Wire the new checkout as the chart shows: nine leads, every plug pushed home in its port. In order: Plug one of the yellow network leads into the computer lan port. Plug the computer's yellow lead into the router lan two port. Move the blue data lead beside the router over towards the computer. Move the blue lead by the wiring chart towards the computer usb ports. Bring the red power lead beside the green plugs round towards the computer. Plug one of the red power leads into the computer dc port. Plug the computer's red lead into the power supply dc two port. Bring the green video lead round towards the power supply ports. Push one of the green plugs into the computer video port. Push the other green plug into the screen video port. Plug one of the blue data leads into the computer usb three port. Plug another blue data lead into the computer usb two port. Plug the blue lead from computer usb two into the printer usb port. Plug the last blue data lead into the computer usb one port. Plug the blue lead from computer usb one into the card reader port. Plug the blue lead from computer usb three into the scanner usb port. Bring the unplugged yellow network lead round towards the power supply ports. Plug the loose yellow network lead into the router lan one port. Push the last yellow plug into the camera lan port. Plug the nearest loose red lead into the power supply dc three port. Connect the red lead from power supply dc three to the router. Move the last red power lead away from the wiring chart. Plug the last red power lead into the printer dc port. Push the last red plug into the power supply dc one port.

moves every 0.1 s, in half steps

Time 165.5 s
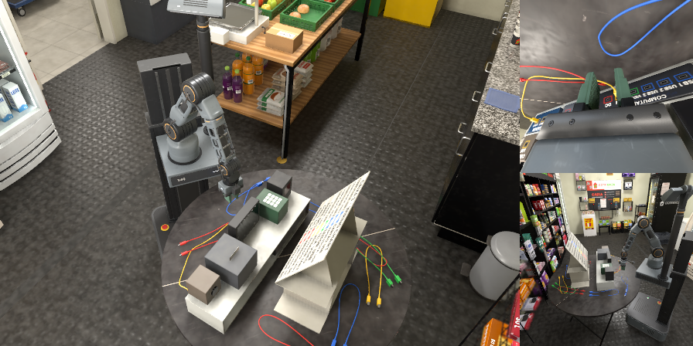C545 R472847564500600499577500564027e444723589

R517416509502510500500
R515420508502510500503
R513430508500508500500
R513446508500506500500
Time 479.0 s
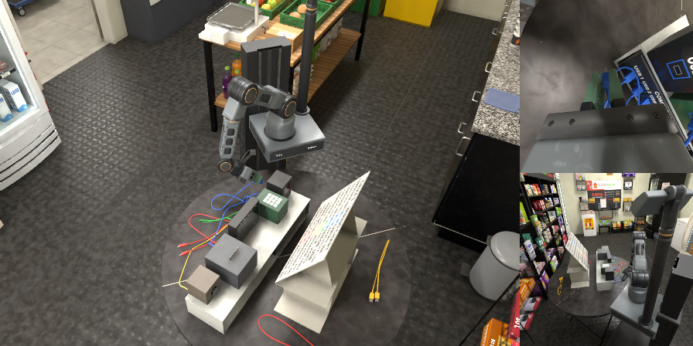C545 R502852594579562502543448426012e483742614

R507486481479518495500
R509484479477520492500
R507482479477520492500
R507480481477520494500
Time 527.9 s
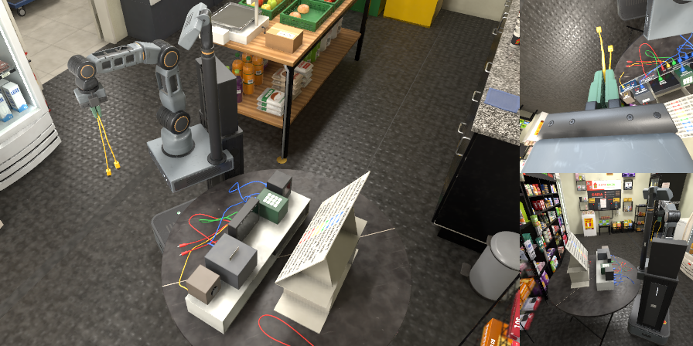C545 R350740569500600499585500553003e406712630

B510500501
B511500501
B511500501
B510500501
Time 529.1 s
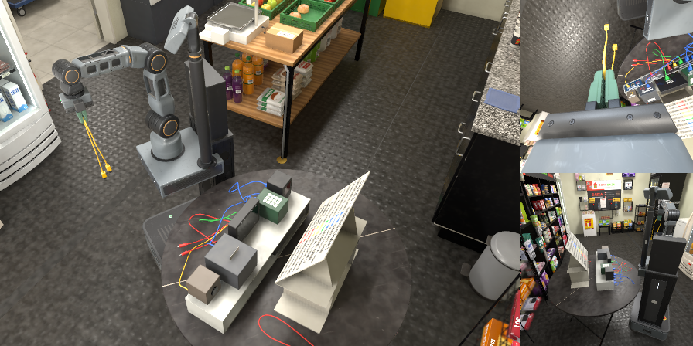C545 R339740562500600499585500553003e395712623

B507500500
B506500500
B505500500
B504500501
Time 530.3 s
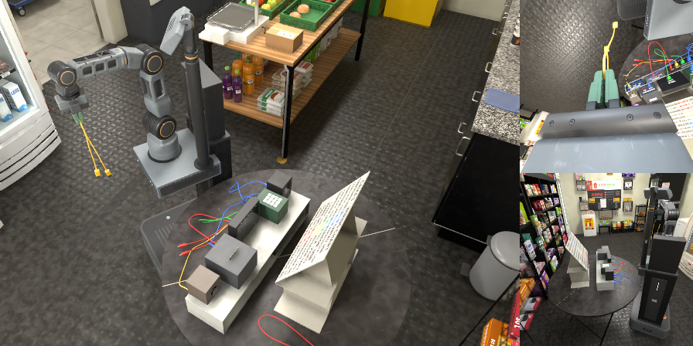C545 R337740560500600499584500554003e392712621

hold
B502500500
B503500500
hold
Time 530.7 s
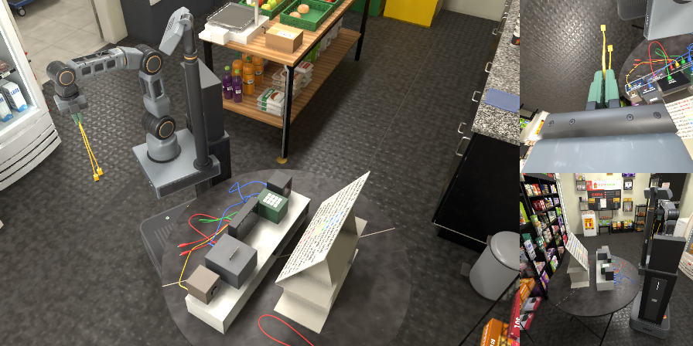C545 R336740559500600499584500554003e391712620

B503500500
B504500500
B504500501
B504500501
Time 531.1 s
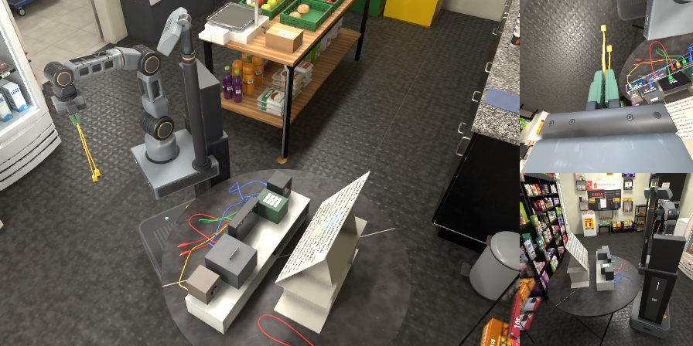C545 R334740558500600499584500554003e389712619

B504500501
B504500500
B504500500
B505500500
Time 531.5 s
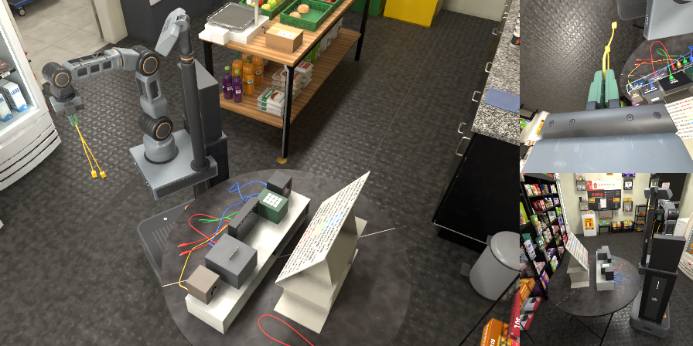C545 R333740557500600499584500554003e388712618

B505500501
B505500501
B505500501
B505500500
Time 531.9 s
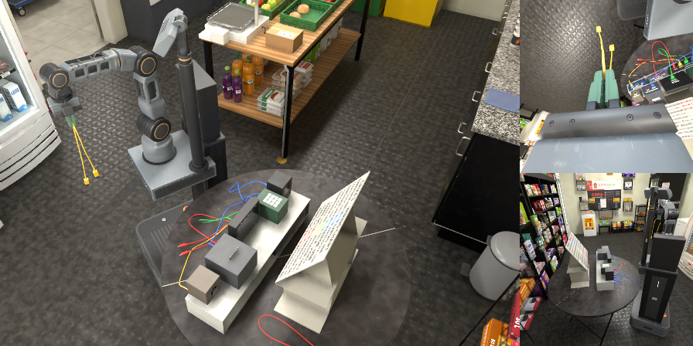C545 R331740556500600499584500554003e386712617

B505500500
B506500500
B506500501
B505500501
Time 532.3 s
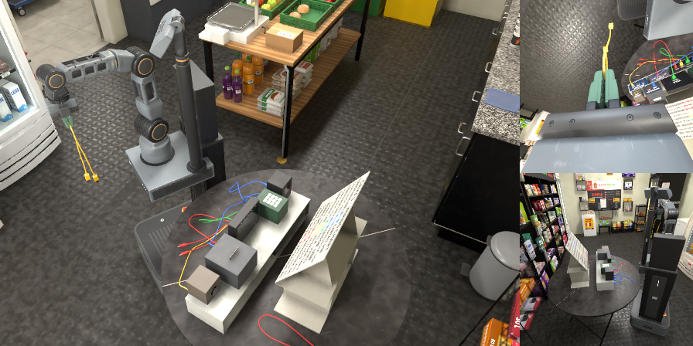C545 R329740554500600499584500554003e384712616

B505500501
B505500500
B505500500
B505500500
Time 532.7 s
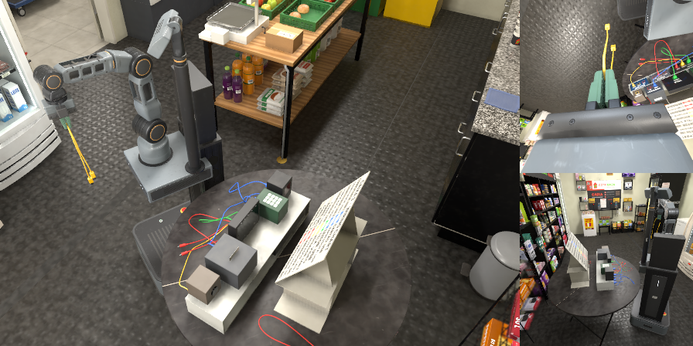C545 R327740553500600499584500554003e382712615

B505500501
B505500501
B505500501
B504500500
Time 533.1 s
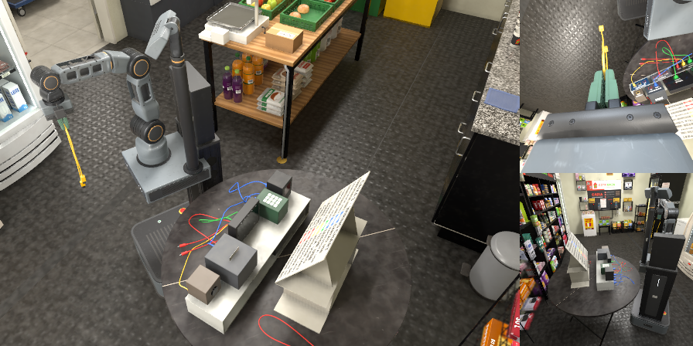C545 R325740552500600499584500554003e380712613

B504500500
B504500500
B504500500
B503500500
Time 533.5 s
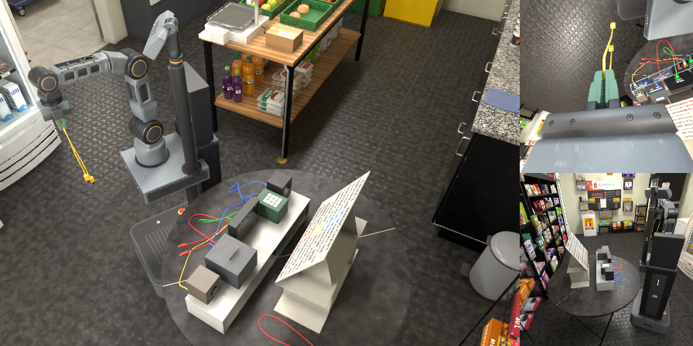C545 R324740551500600499584500554003e379712613

B503500501
B503500501
B503500500
hold
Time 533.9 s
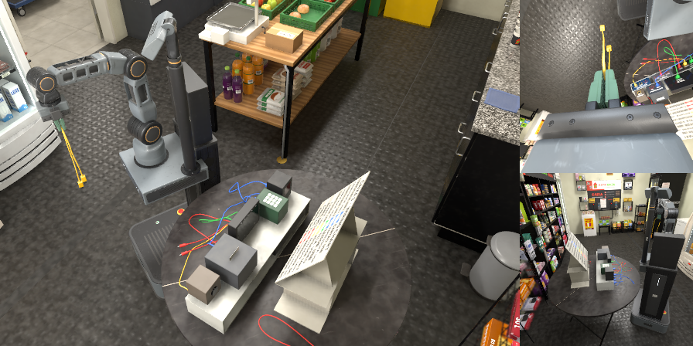C545 R323740550500600499584500554003e378712612

B502500500
hold
hold
hold
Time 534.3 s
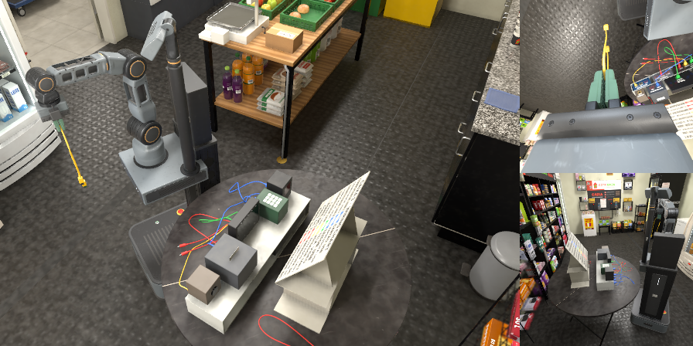C545 R323740550500600499584500555003e377712612

hold
B504500501
B513500501
B526500502
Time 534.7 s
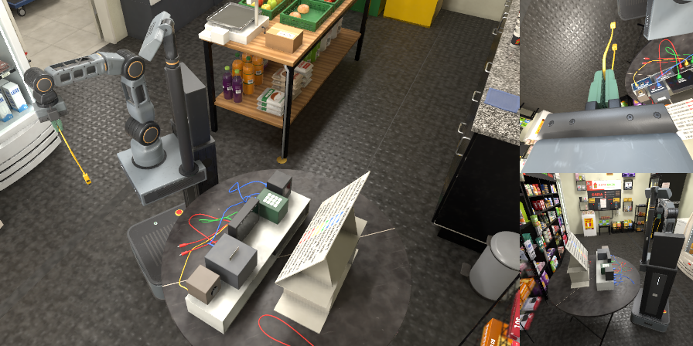C545 R320740548500600499584500555003e375712610

B538500504
B548500505
B555500506
B559500506
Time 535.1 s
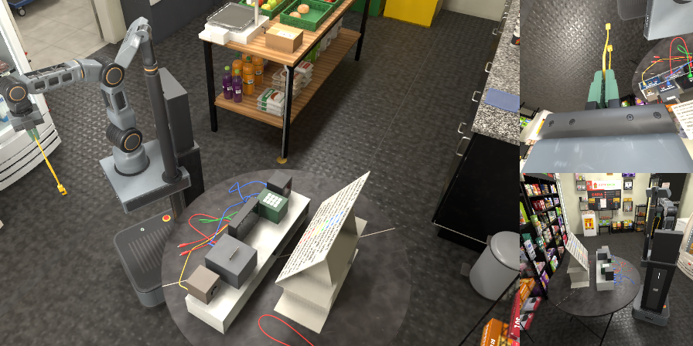C545 R302740535500600499583500556003e358712599

B561500507
B558500507
B551500506
B543500505
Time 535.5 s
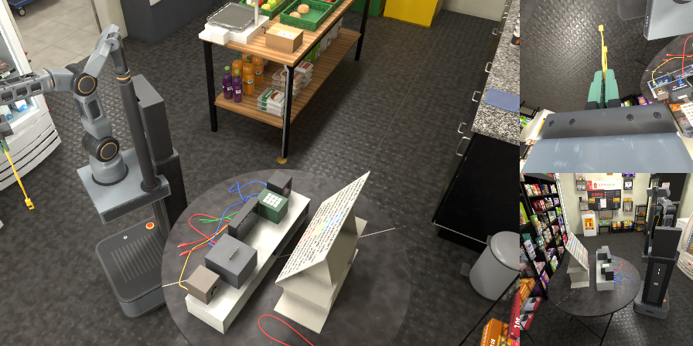C545 R283740520501600499582500557003e337712585

B533500504
B520500502
B507500501
B503500505
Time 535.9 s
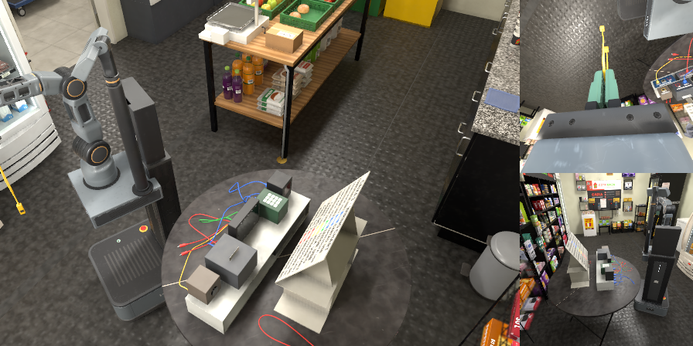C545 R278740515501600499581500558003e329712579

B506500514
B511500524
B515501533
B518501542
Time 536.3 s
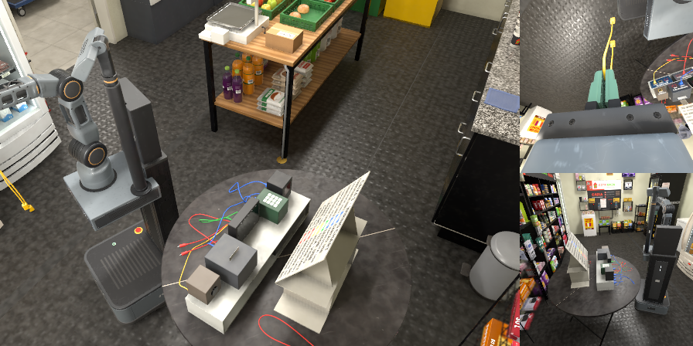C545 R279740507500600499576500565003e326712576

R500500498 B522501548
B526501555
B529502563
B531502569
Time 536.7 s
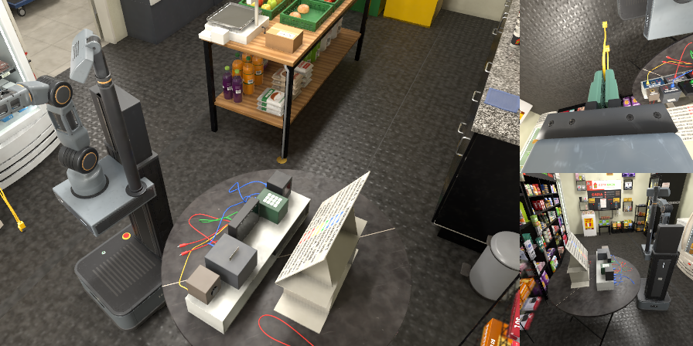C545 R286740490501600499563500577003e320712566

B533502571
R500500500500498500500 B535503575
R500500498 B536503579
B537503577
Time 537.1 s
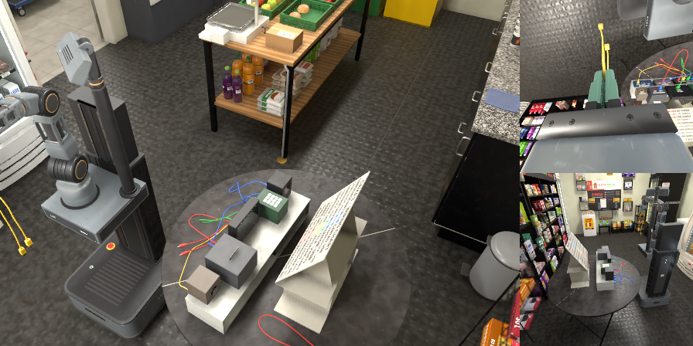C545 R299740469501600500543500590003e314712552

B537503577
B537503579
B535503576
B535503574
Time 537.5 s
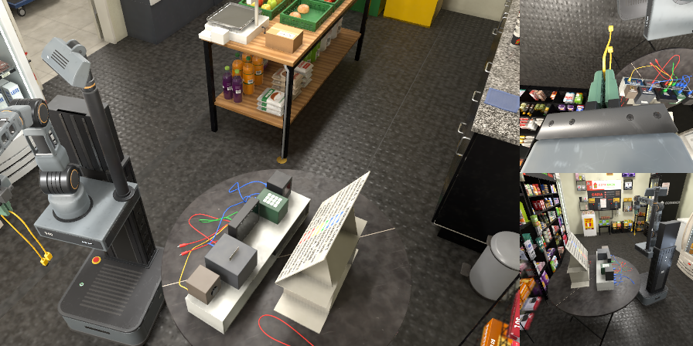C545 R316740451501600500520500598003e311712535

B533503569
B531502564
B527502557
B525502553
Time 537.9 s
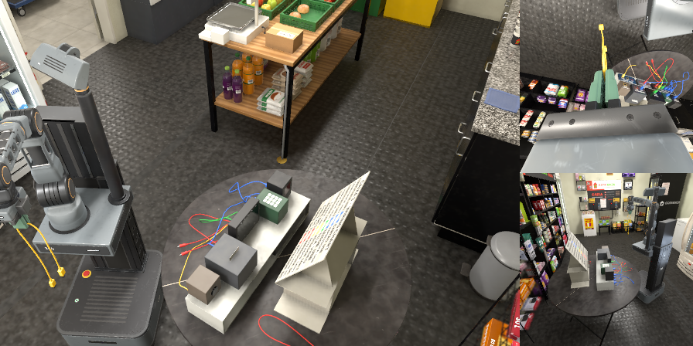C545 R333740440501600500500500600003e312712521

B521502546
B518501537
B514501529
R498500500 B510501522
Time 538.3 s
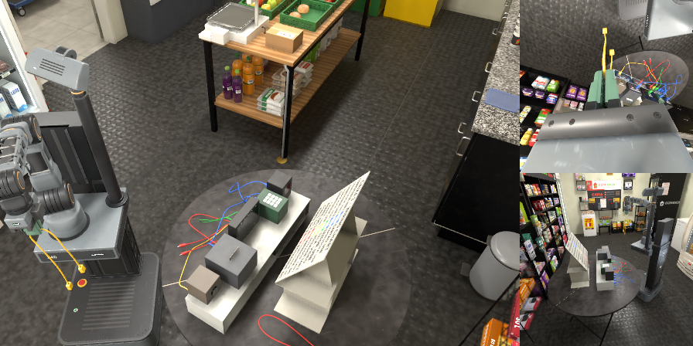C545 R344740435501600500489500599003e313712513

R498500502500502500500 B505501514
R498498502
B501501503
B501501504
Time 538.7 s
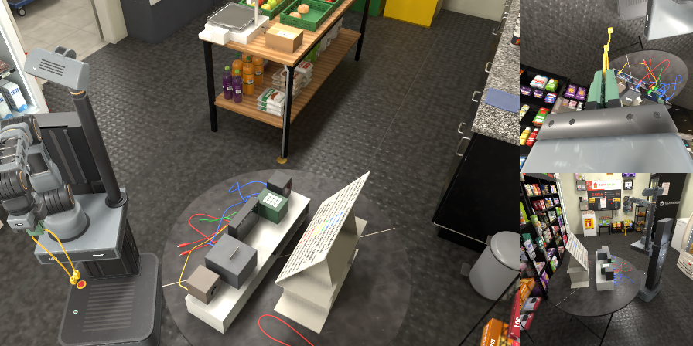C545 R345740435501600500488500599003e314712511

B502501506
B503501507
B503501508
B504501509
